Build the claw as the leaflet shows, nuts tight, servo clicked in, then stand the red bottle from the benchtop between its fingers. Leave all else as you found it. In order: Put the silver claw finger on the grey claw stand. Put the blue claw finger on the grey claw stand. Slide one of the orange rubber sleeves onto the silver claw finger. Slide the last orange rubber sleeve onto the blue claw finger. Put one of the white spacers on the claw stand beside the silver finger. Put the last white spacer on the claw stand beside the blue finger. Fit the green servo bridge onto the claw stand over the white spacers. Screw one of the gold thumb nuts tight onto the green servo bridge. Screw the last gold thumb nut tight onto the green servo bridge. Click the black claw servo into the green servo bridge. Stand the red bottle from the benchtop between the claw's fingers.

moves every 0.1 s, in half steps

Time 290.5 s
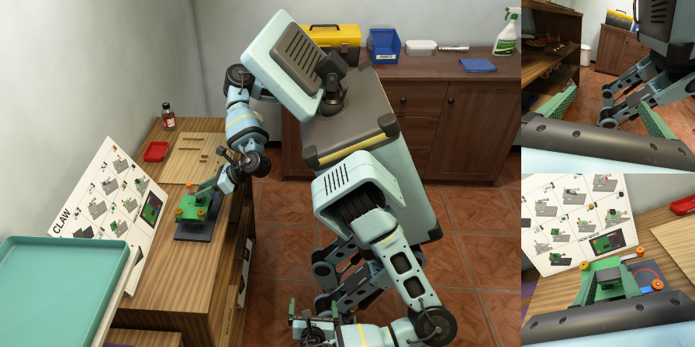C540 R439716491415552508515510598039e473658557 L523775426512527596599499488110e590734384

R500504500508498485500
R499506498508500480500
R499506498506500481500
R499506498505500484500
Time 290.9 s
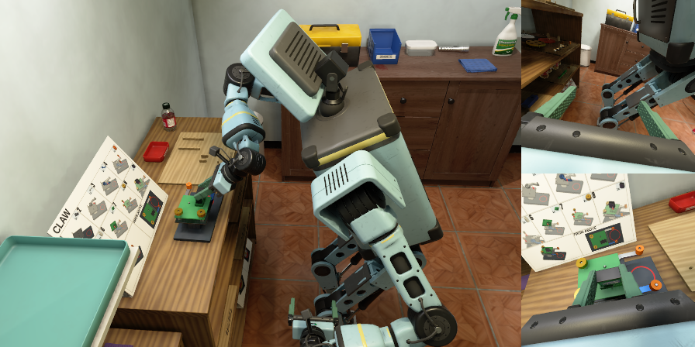C540 R438717491422562510515503599039e474658557 L523775426512527596599499488110e590734384

hold
R502502499501500496500
hold
hold
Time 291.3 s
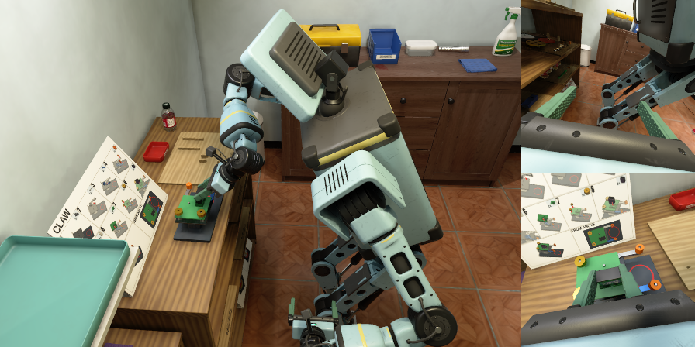C540 R438718491424565511515501599039e474658557 L523775426512527596599500488110e590734384

R502502499
R502506499
R502508499
R500510500
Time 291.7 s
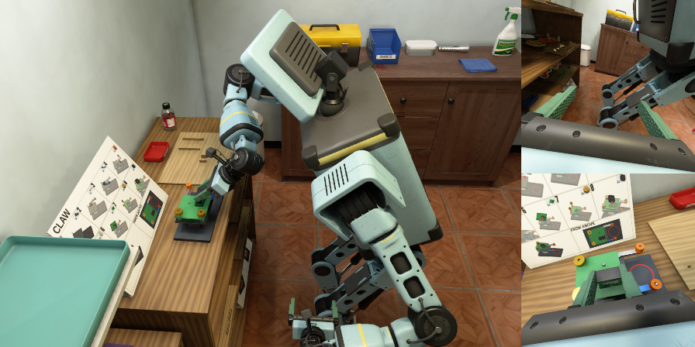C540 R438719491424565511515501599039e473658557 L523775426512527596599500488110e590734384

R500510500
R500512500
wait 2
R500508500
R500506500
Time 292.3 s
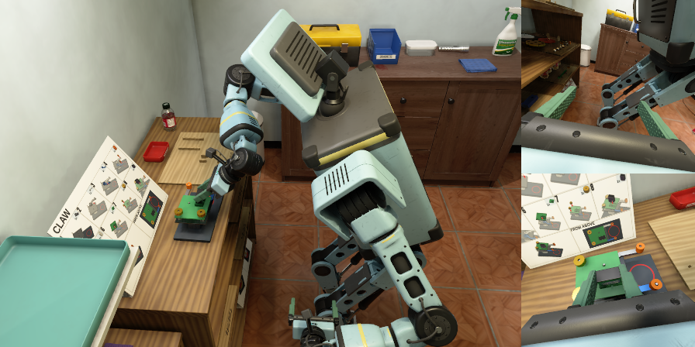C540 R437719490424565511515501599039e473659557 L523776426512527596599500488110e590734384

R500502500
R500498500
hold
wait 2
R502498499500500500514
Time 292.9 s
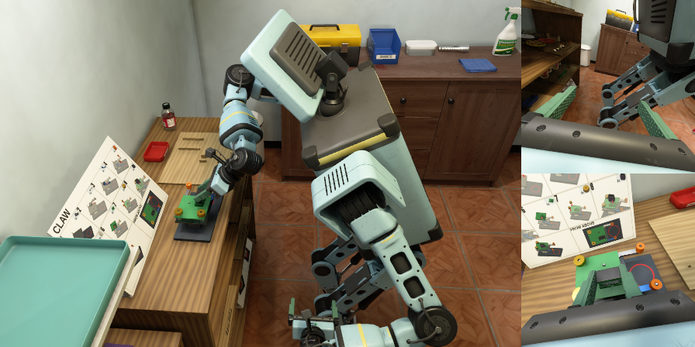C540 R437719490425565511515501599039e473659557 L523775426511527596599500488110e590734384

R502498499500500500510
hold
hold
hold
hold
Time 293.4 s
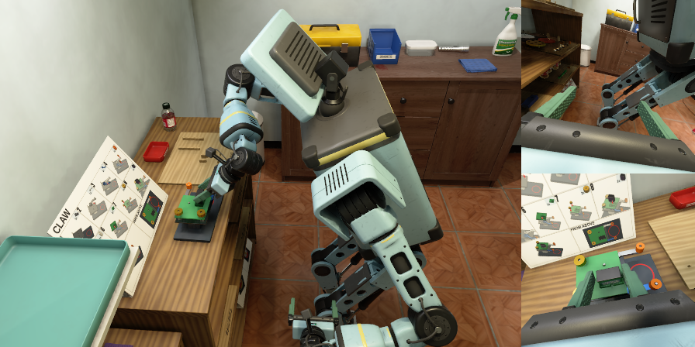C540 R438719490425565511515501599049e473659557 L523775426512527596599500488110e590734384

R504488501
R508474504
R504464520
R497464541501502502504e510470543
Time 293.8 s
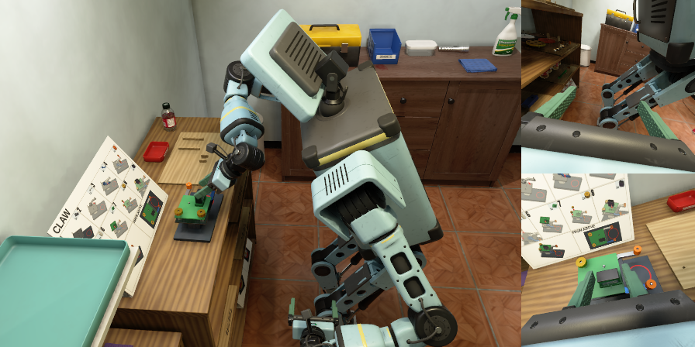C540 R439714492425565511515501599049e474656560 L523775426511527596599500488110e590734384

R486476572e513474567
R474490595
R468498607500502500500
R466500608
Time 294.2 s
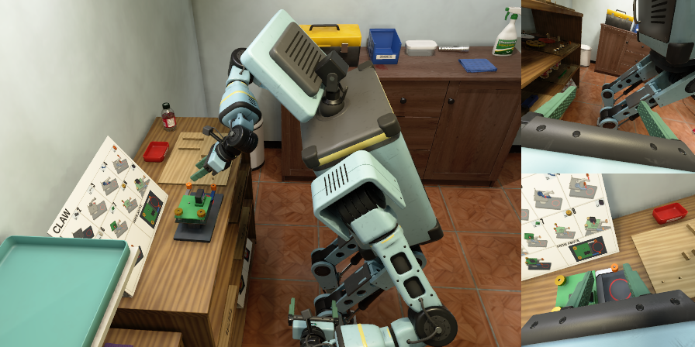C540 R434710511424564512516501599053e478653578 L523775426511527596599500488110e590734384

R467498605503502501500
R469498605503502501500
R468500607
R468500607500502500504e551504584
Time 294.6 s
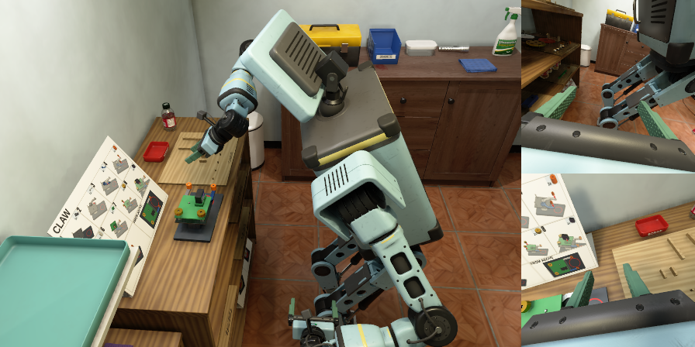C540 R426710534424564513517501598053e486654599 L523775426511527596599500488110e590734384

R468498607501504502500
R467496605
R467496605501502502500
R467500605
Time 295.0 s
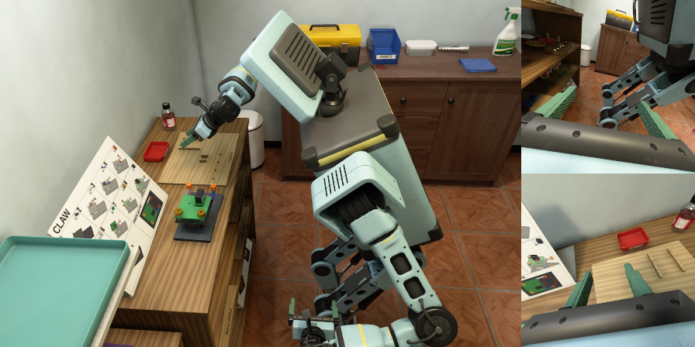C540 R420709555424563515519500598057e498657615 L523775426511527596599500488110e590734384

R467500605500502500500e550514549
R467498605501502502500e547510541
R467498605501502502500
R468500607
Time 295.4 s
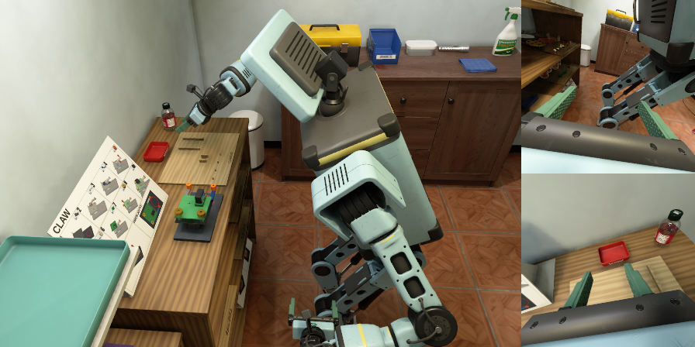C540 R413709578423562516520500598057e508660625 L523775426511527596599500488110e590734384

R468500607500502500500
R468498607501504502505
R469498605
R467498605501502502500e518506511
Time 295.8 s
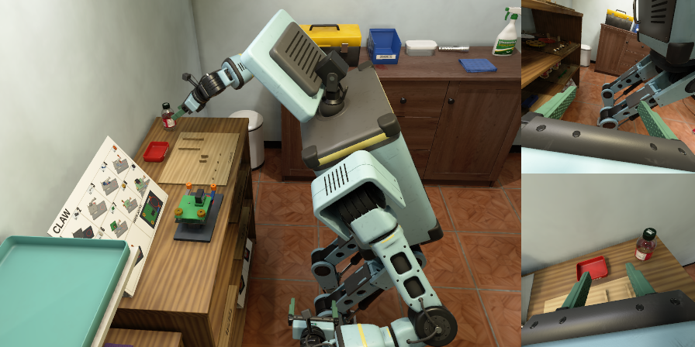C540 R405709604423561517522500597062e515664630 L523775426511527596599500488110e590734384

R467498605501502502500e510500505
R467498605
R469496598501502502500
R473500586
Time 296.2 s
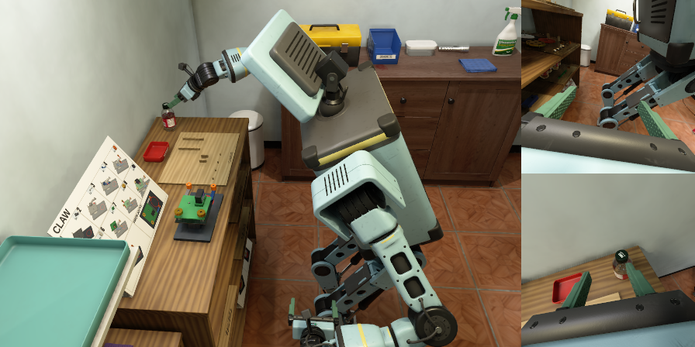C540 R398708625423561518523500597062e515665630 L523775426511527596599500488110e590734384

R483504558501502502503
R491508530
R497508509502500499495
hold
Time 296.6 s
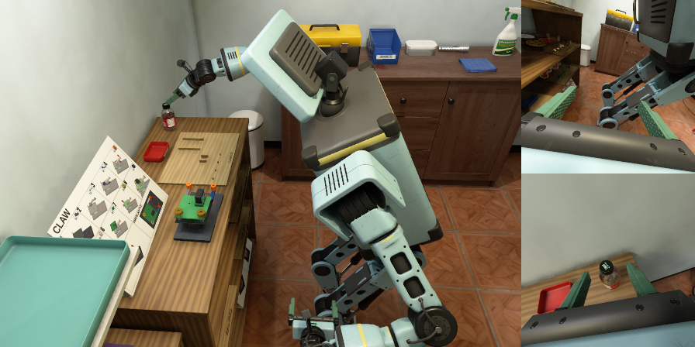C540 R395709636422560519524500597061e514666630 L523775426511527596599500488110e590734384

R500500500
hold
hold
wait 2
R492504501500502500496
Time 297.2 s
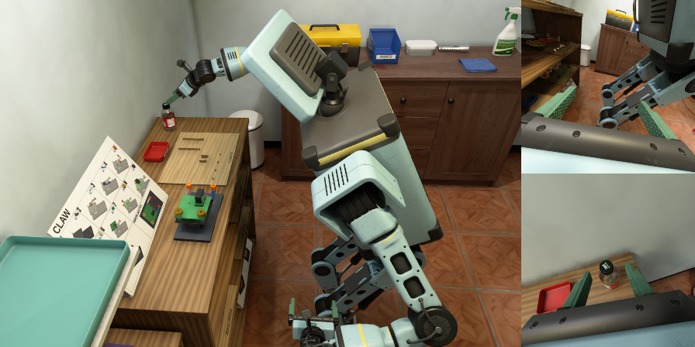C540 R395710636422560520524500597060e514666630 L523775426512527596599500488110e590734384

R484512501498500501487
R471522501
R465528503501500502500
R469526502
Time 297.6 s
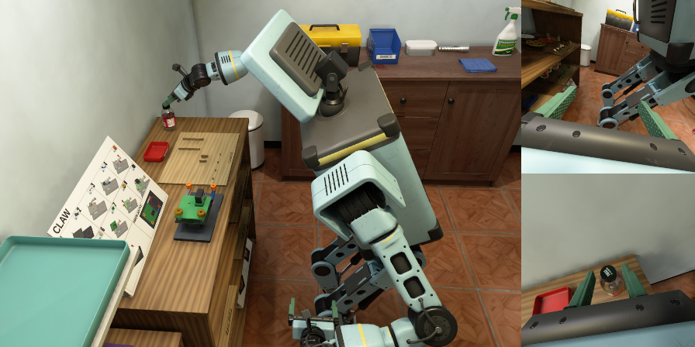C540 R388714636422559519524500597047e508668626 L523775426512527596599499488110e590734384

R480522502
R490516501
R494514500500500500503
R496508501
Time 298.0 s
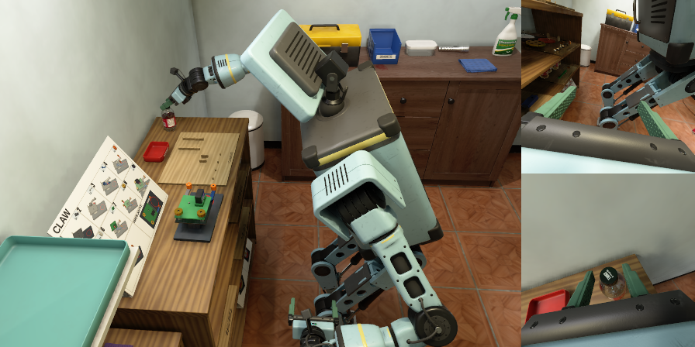C540 R386718636422559519524500597050e505670624 L523775426512527596599500488110e590734384

R498504501500500500495
hold
R502500499500500500473
hold
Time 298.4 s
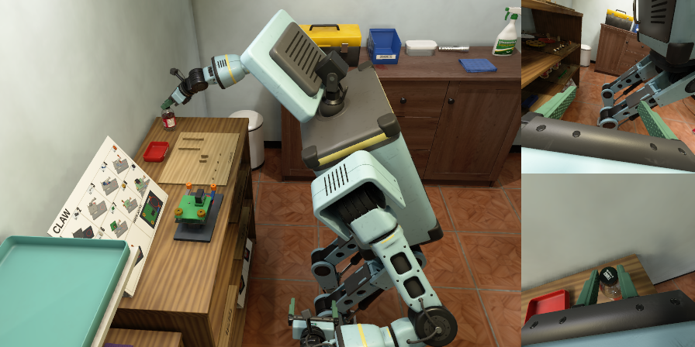C540 R386718636422559519524500597030e504670624 L523775426512527596599500488110e590734384

hold
hold
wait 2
R500488500
R501474497e500482500
